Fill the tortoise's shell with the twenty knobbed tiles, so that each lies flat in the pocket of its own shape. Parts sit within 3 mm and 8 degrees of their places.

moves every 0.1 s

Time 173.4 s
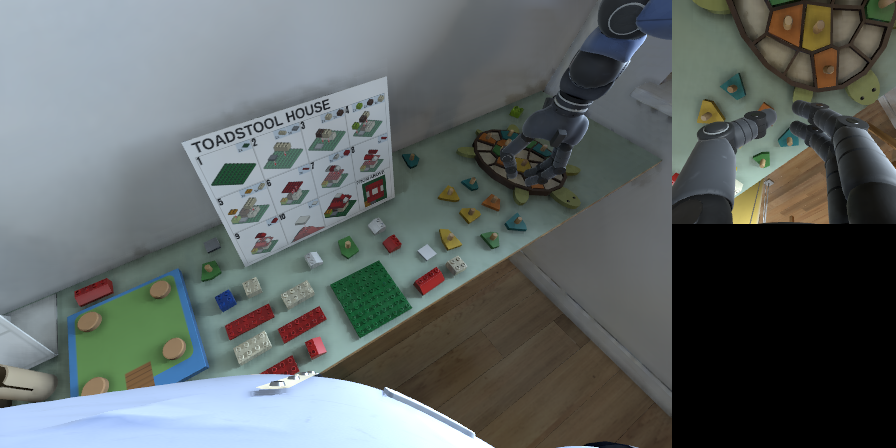C555 R613633377502600500597498474018t500479677i515520678m485519678e669508293

R469504479499490502500
R476508484499492501500
R485512490499495501500
R491512495500497501500
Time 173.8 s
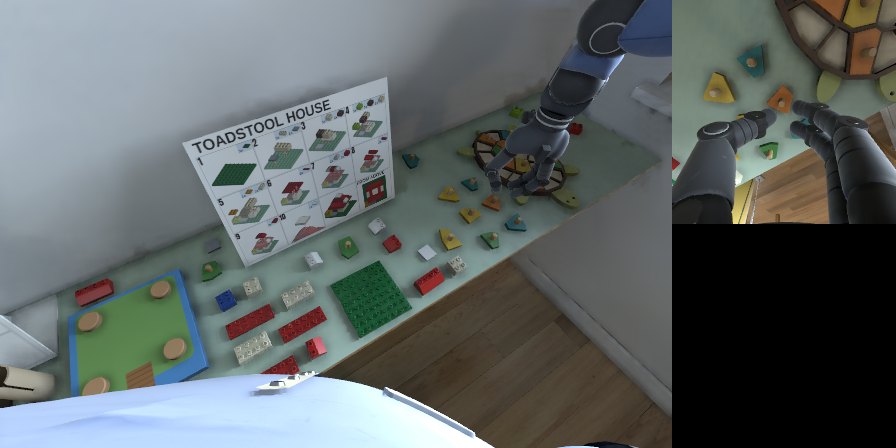C555 R604637371501600499599499485018t500479677i515520678m485519678e668509295

R496509497
R498506498
R499504499
R499503499
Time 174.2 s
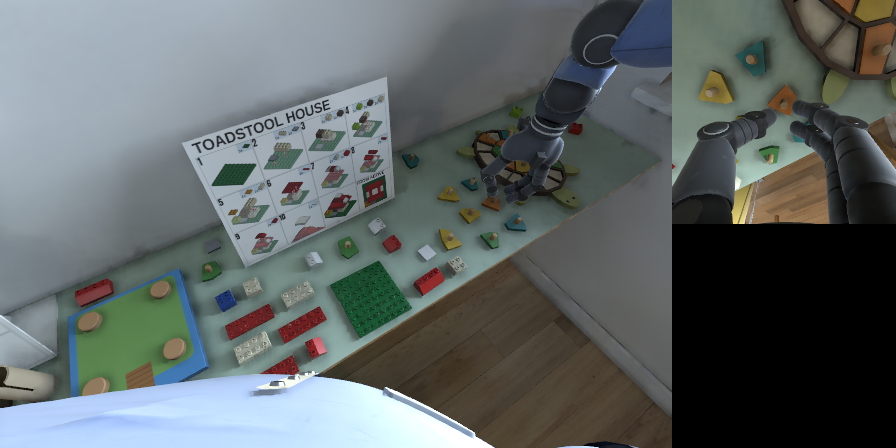C555 R603640371500600499599500485018t500479677i515520678m485519678e668511296

hold
hold
hold
R498502500
R498505500
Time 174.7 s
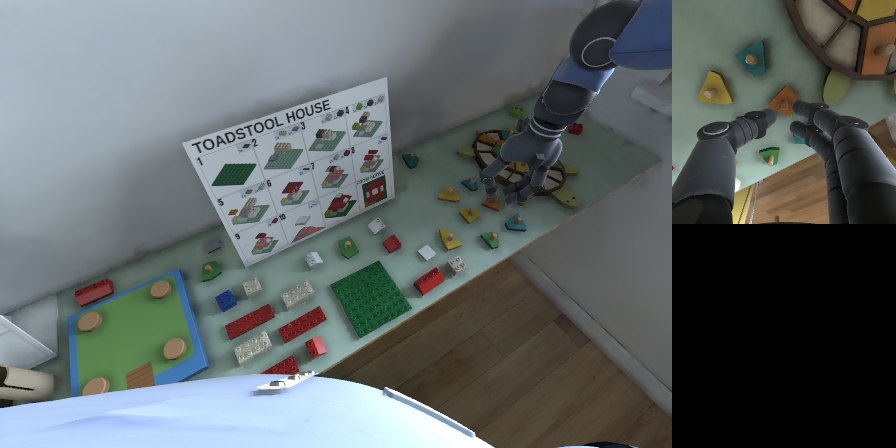C555 R603642371500600499599500485018t500479677i515520678m485519678e669512296

R498508499
R499509499
R499508499500499500500
R499507499
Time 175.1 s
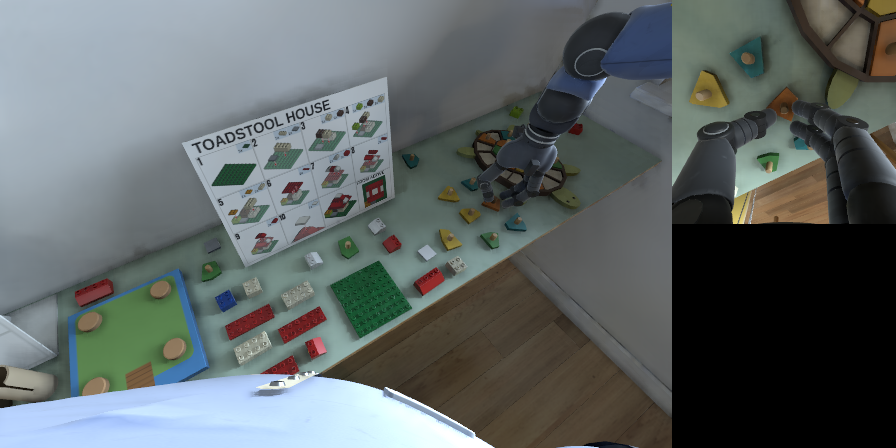C555 R603646371500600499599500486018t500479677i515520678m485519678e669514297

R499505499500500500500
R499503499e499501502
hold
hold
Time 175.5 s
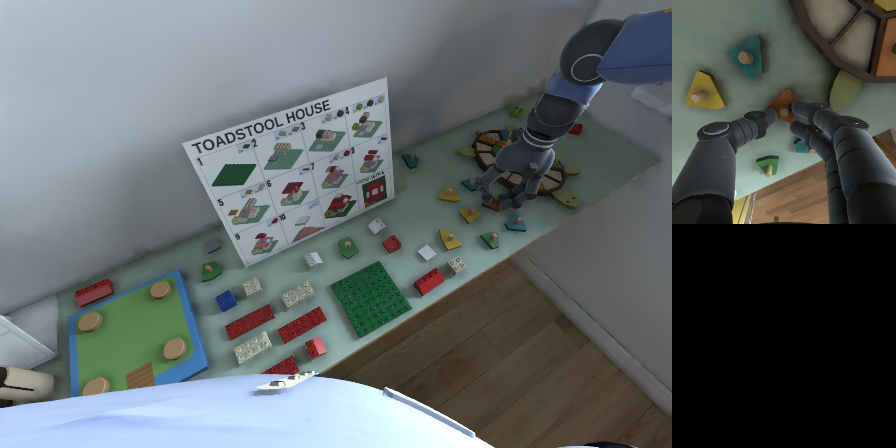C555 R603648371500600499599500486018t500479677i515520678m485519678e668514298

hold
R499499500t500505500i500494500m500496500
hold
Rt500505500i500494500m500496500
R499498499t500505500i500494500m500495500
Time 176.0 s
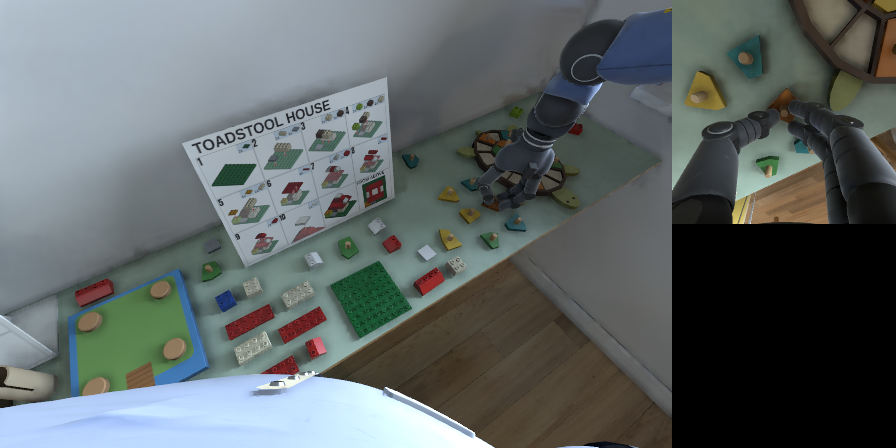C555 R603648371500600499599500486009t500484677i515514679m485516678e668514298

Rt500505500i500494500
Rt500500499i500499499m500495500
Rt500500499m500495500
Rm500495500
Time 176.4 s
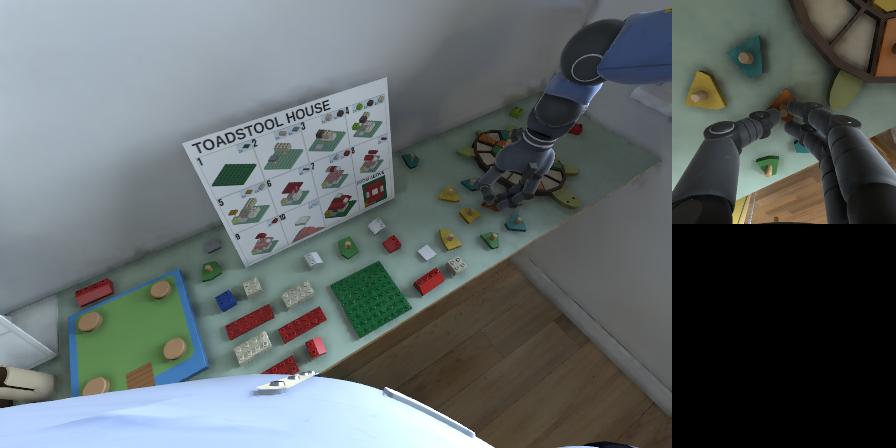C555 R603648371500600499599500486005t500484677i515513679m485510678e668514298

Rt500503499i500496499m500500499
Rt500506498i500494498m500499498
Rt500508497i500492497m500498498
Rt500508497i500492497m500497499
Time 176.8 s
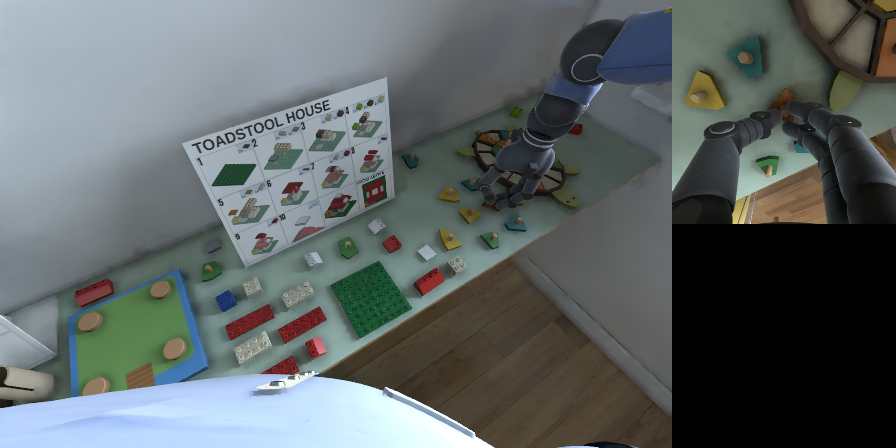C555 R603648371500600499599500486002t500486676i515513678m485508676e668514298

hold
hold
Ri500491497
hold
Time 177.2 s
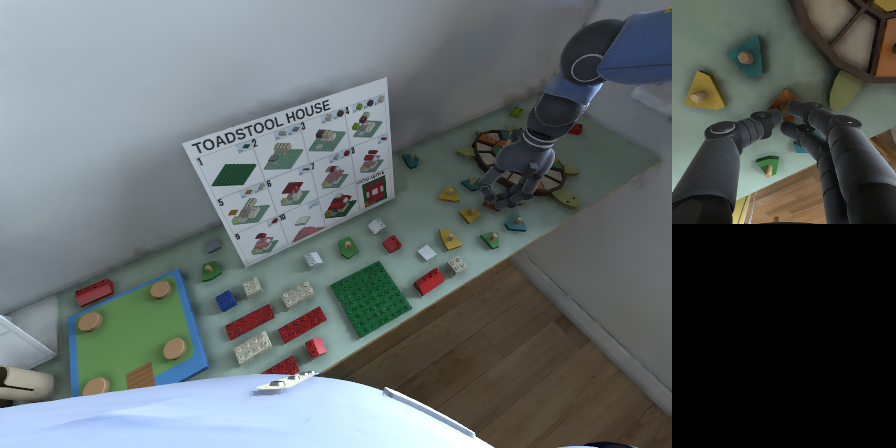C555 R603648371500600499599500486000t500487676i515513678m485506676e668514298

R499496499
R499492500
R498486500
R498479500500502500500
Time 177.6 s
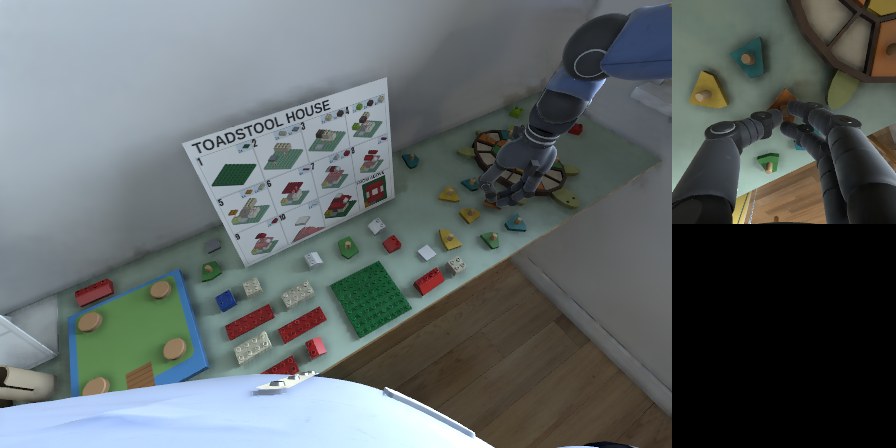C555 R603645371500600499599500486000t500487676i515513679m485506676e668513297

R499474502500506500500
R500472508500512500500
R501475516500516499500
R501483523499518499500
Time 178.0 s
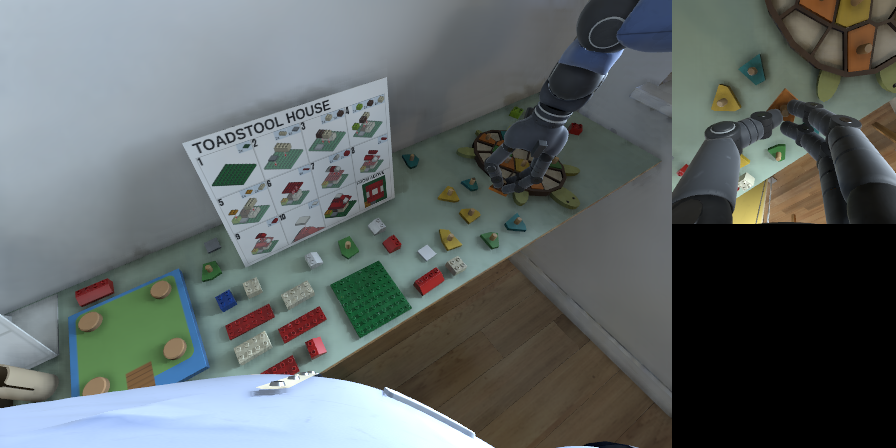C555 R604634375500600500596500470000t500487676i515513679m485506676e667509296

R502492526499518500500e489499514
R502496526500518500500
R502497525501518499500
R501498523501518499500
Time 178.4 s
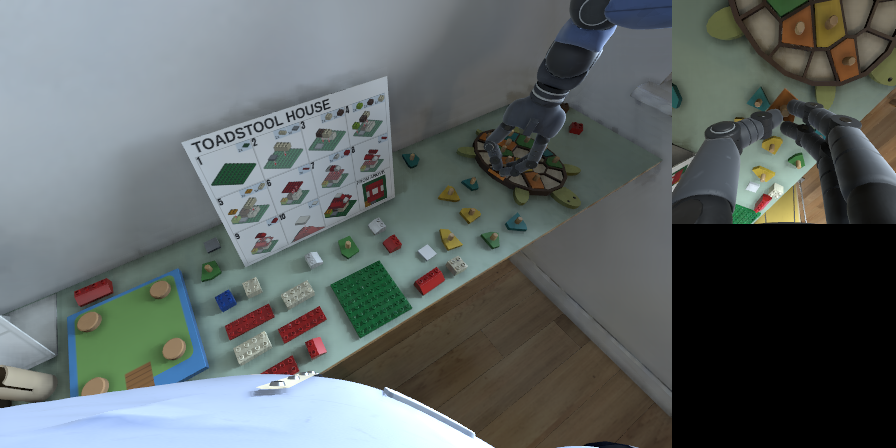C555 R605632386500600499584499446000t500487676i515513679m485506676e663508302

R502498523501518500500
R502499523500518500500
R502499523500518499500
R501498524501518499500
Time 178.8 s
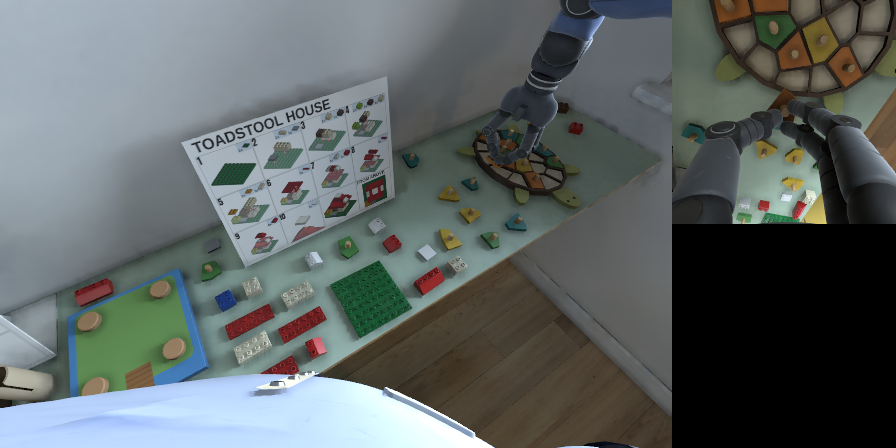C555 R607632396500600498566499425000t500487676i515513679m485506676e659511308

R501498523501518499500
R501498523501518500500e489505515
R502498524501518500500
R502498525501518499500
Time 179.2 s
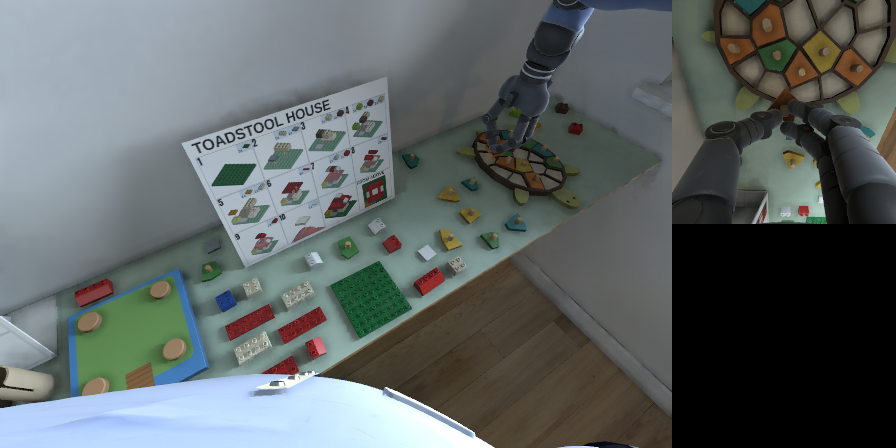C555 R608632406499600499544499410000t500487676i515513679m485506676e655513314

R502499526500519499500
R502499528500518499500
R502502527501518499500
R502509525501517500500
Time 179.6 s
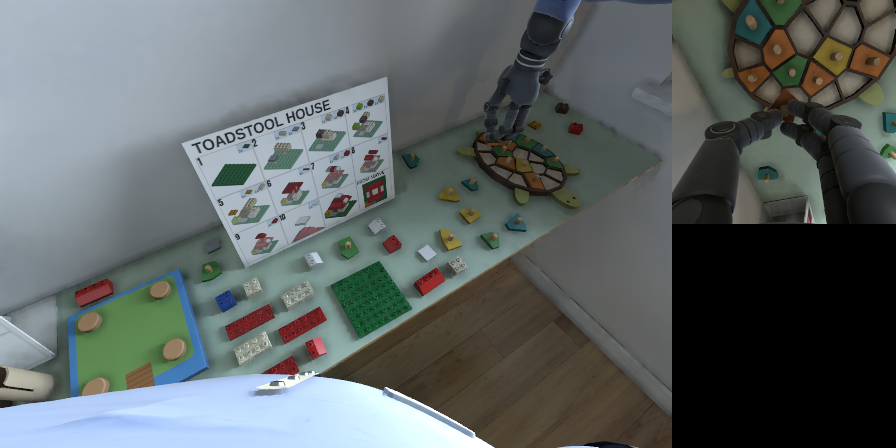C555 R609633418500600498518498402000t500487676i515513679m485506676e648517322

R502514520501513500500
R501516511501507499500
R500513504501503499500
R500509500
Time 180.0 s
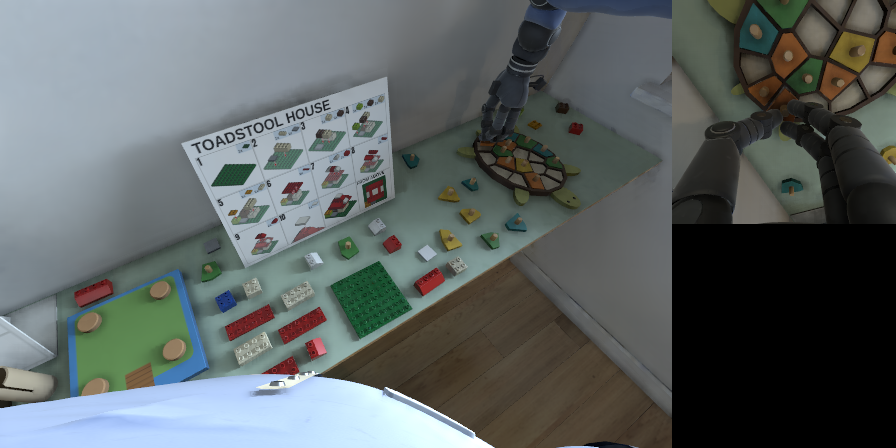C555 R610639424500600499505499400000t500487676i515513679m485506676e645522326

R499506499
R499504499
R499502500
hold
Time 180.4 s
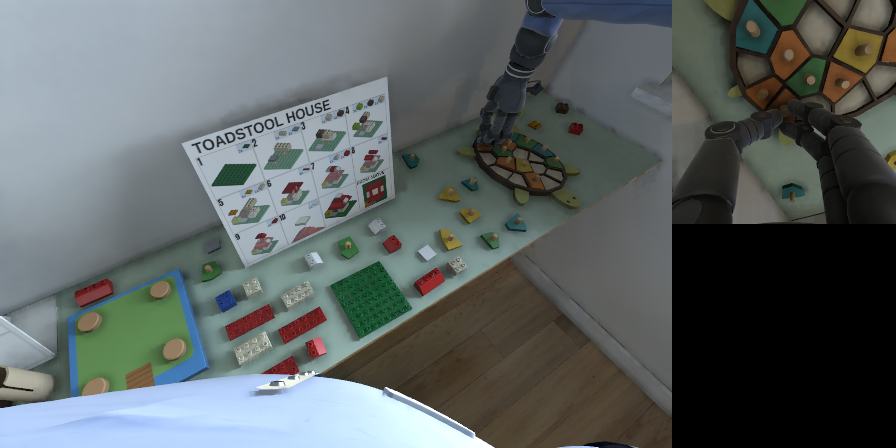C555 R610642424500600499505499400000t500487676i515513679m485506676e646524326

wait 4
Rt500505498i500490496
hold
hold
hold
R499498499499499500500
R499498498498498501500
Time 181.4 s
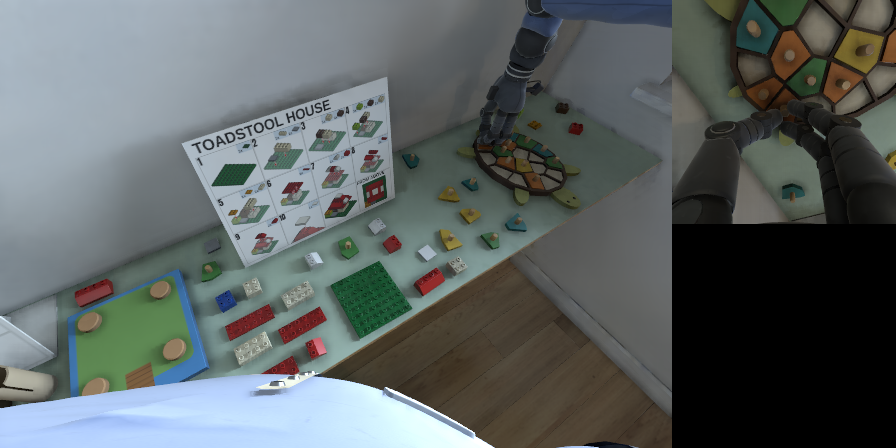C555 R610642424500600499505499400000t500487676i515513679m485506676e645524327

R498499498497498501500
hold
hold
R499499499
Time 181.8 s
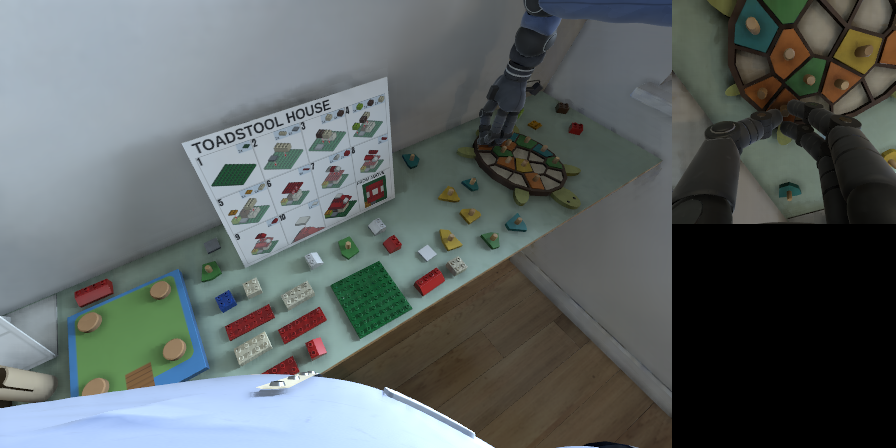C555 R610642424499600496507496400000t500487676i515513679m485506676e644524327

R499500499
hold
R499500500
R499500500
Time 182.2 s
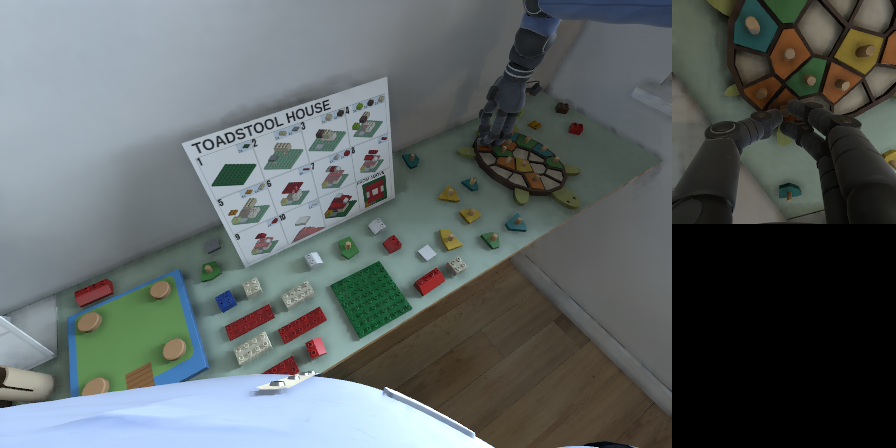C555 R610643424499600496507496400000t500487676i515513679m485506676e644524328

R499500499
R499500499
R499500499
R499500499
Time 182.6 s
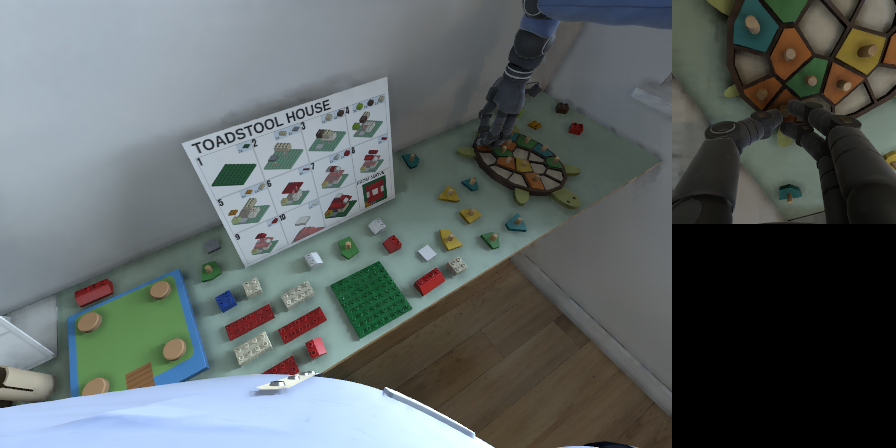C555 R610644424499600496507496400000t500487676i515513679m485506676e644525328

R499500499
R499500499
R499500499
R499500499
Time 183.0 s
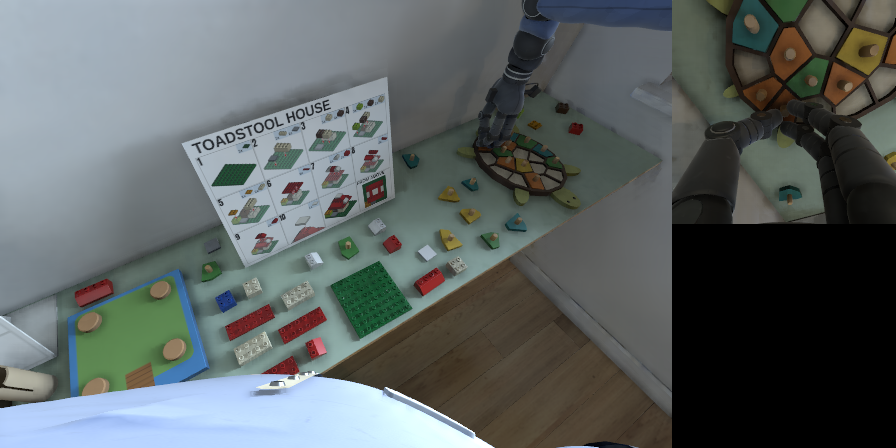C555 R610644424499600496507496400000t500487676i515513678m485506676e644525328

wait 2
Rt500503499i500494498
Rt500501500i500499500
Rt500499500i500501500m500501500
Rt500497500i500503500m500503500
Rt500496500i500504500m500505500
Rt500493500i500506500m500509501
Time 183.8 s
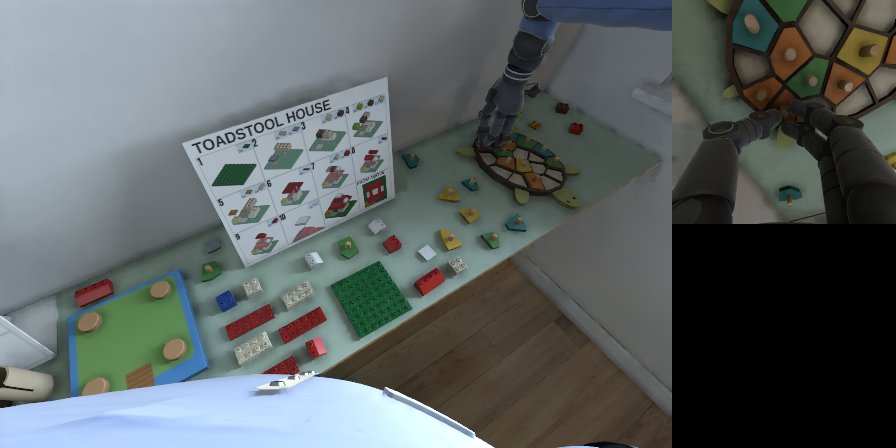C555 R610644424499600496507496400004t500485676i515515678m485508676e644525328

Rt500492501i500506500m500509502
Rt500492501i500505500m500508502
Rt500493501m500505501
Rt500494502i500500499
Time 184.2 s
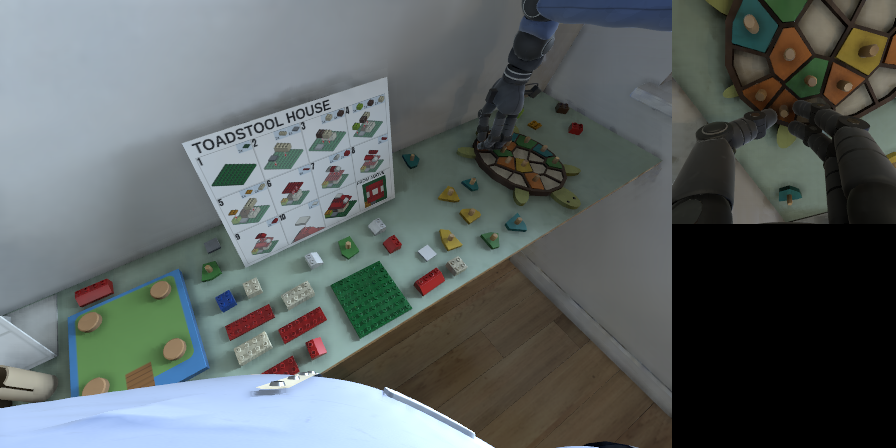C555 R610644424499600496507496400018t500479676i515521678m485518678e644525328

Rt500495501m500502500
Rt500495502i500499500
Rt500498500i500501500
Rt500503500i500498500m500498500
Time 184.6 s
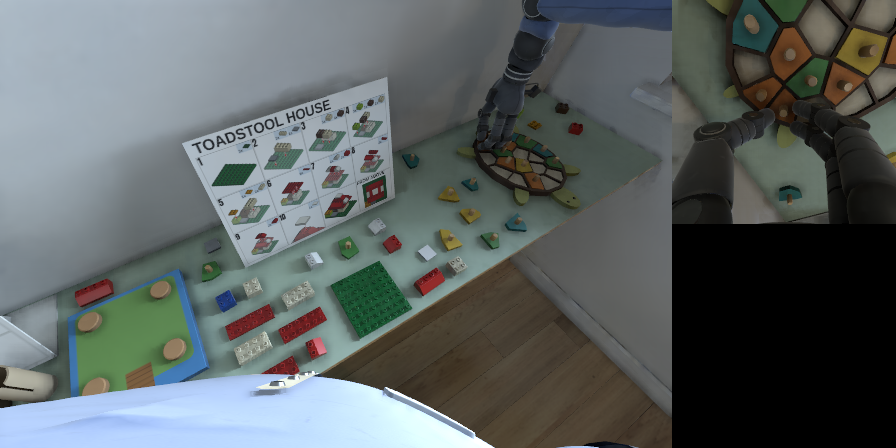C555 R610644424499600496507496400021t500476676i515520678m485519678e644525328

Rt500506499i500496499m500495499
Rt500507498i500495498m500494498
R499498499t500507498i500495499
R499492499t500498501i500502501m500504501e496496502
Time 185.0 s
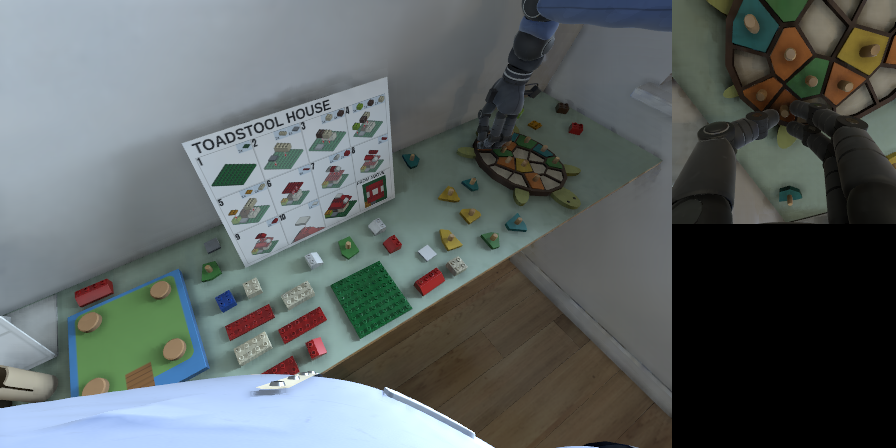C555 R610644424499600496507496400009t500483674i515516676m485514676e644525328

R498484498
R496477497
R492474493t500498501
R483477484e500482494
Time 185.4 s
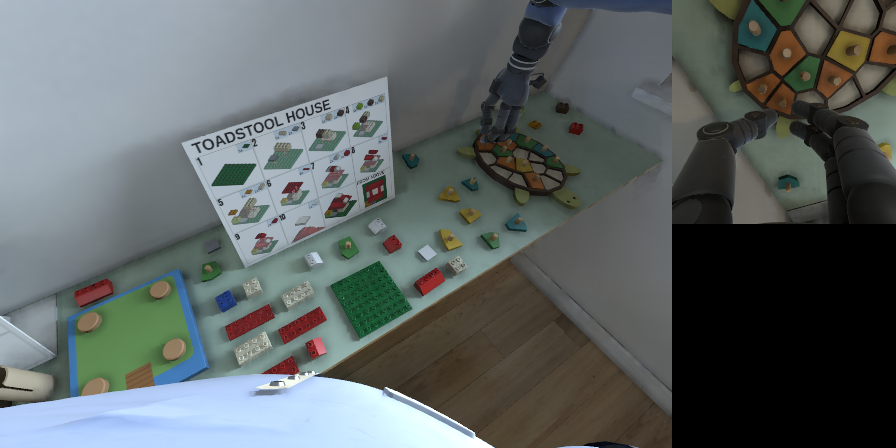C555 R609636423499600496507496400017t500479676i515519678m485519678e644520326

R475482475e500477492
R469489469
R467496466
R468500465e507499494
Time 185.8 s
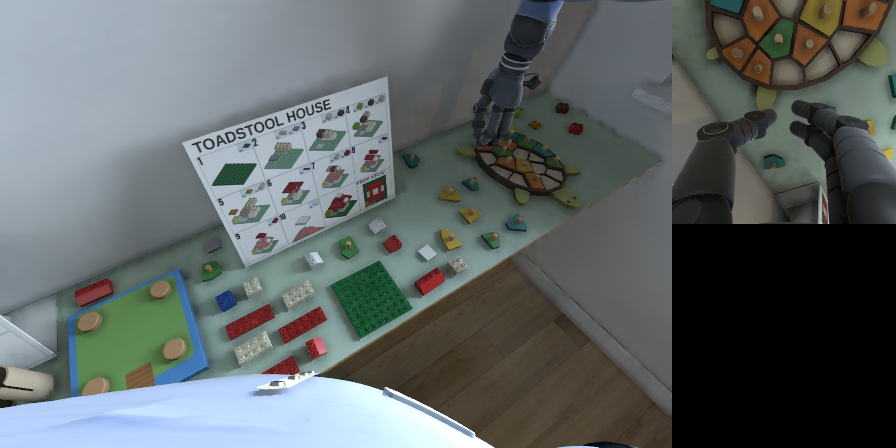C555 R597632411499600497507497400017t500479677i515519678m485519678e647513322

R468499466
R467498467
R466499466
R467498467
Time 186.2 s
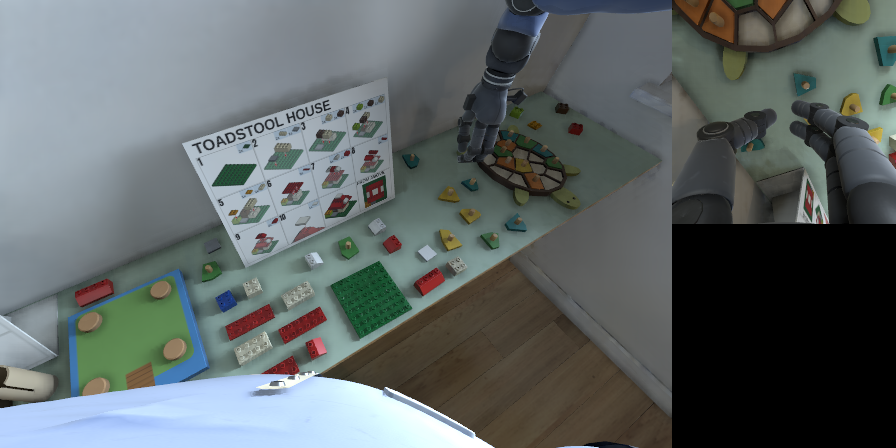C555 R584632397499600497507497400017t500479677i515519678m485519678e649512319

R467498467e500499499
R467499467500500500500
R467498467
R467498466
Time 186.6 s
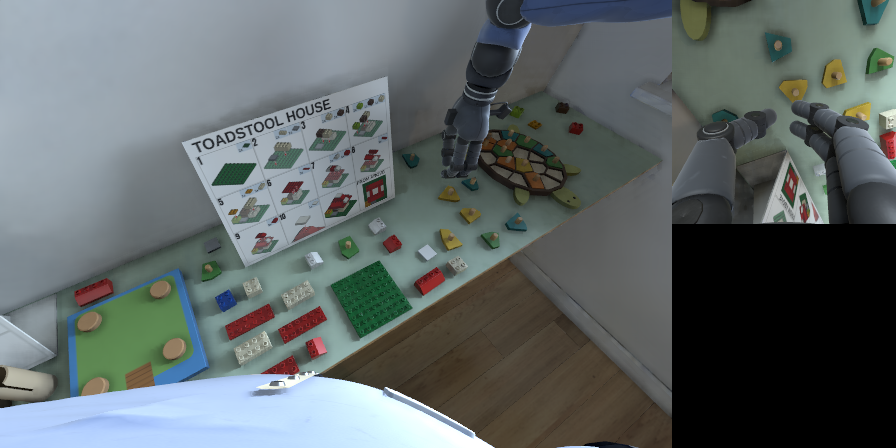C555 R570631383500600498507498400017t500479677i515519678m485519678e648510319

R467499466e496500504
R467499467
R467499467
R467499467
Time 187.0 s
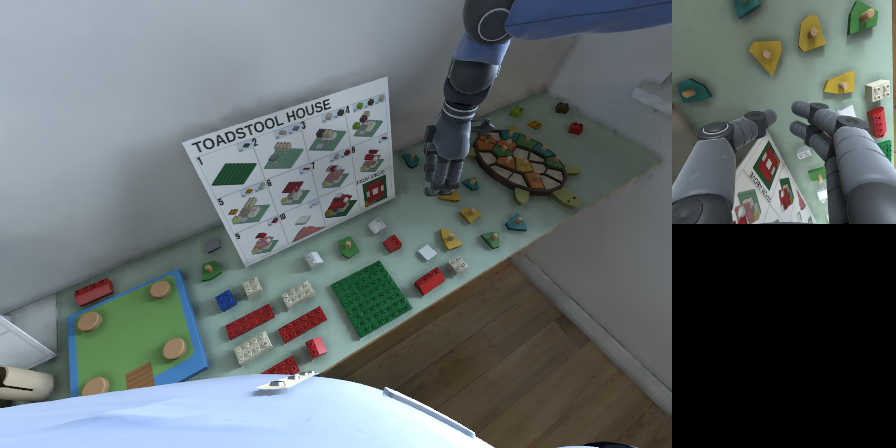C555 R556631369500600497507497400017t500479677i515519678m485519678e645510322

R465498469e487499511
R463498472
R461498475500501500500
R459499477
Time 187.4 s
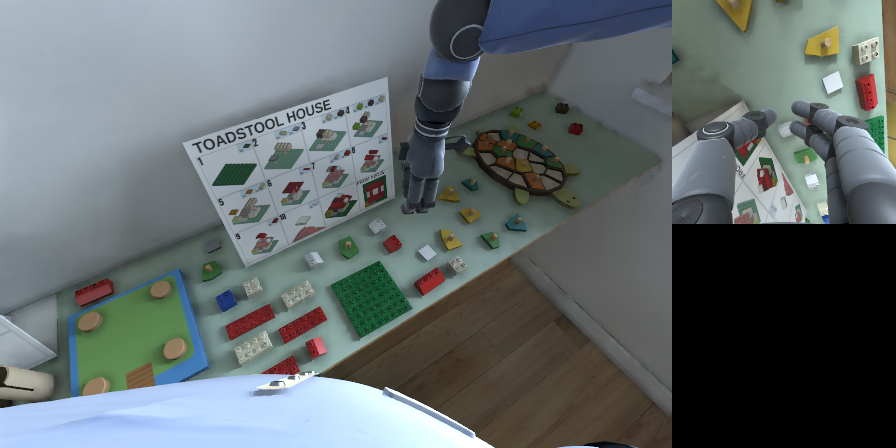C555 R541631357500600498506498400017t500479677i515519678m485519678e637509328

R459499477e473499518
R458499477
R459498477
R459498477
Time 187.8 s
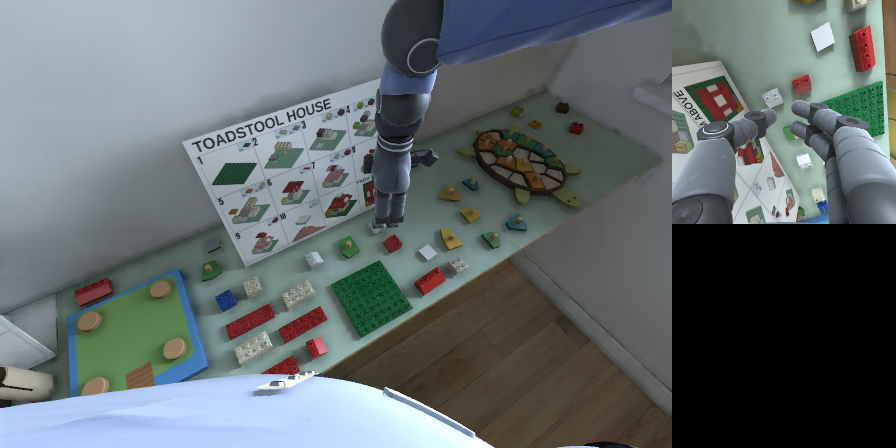C555 R524631347500600498506498400017t500479677i515519678m485519678e623507337

R459499478e466499518
R458499478
R458499477
R459500477
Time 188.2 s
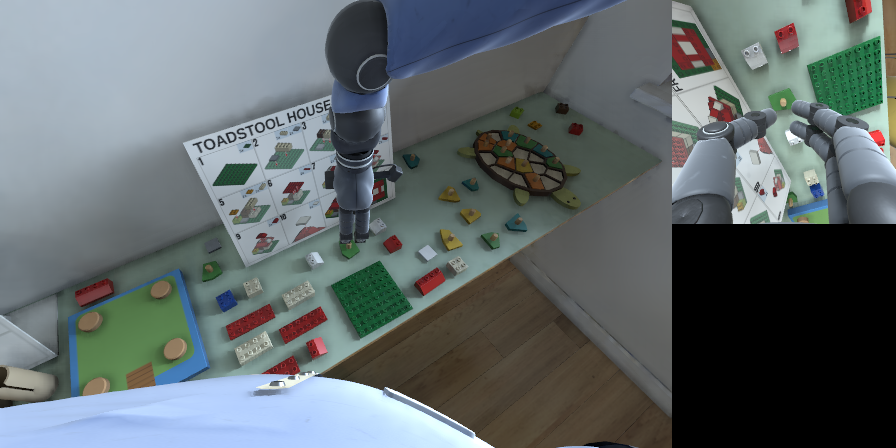C555 R507631338500600498506498400017t500479677i515519678m485519678e606507345

R459499477501500501500
R459499478e458500513
R459500478
R459499478
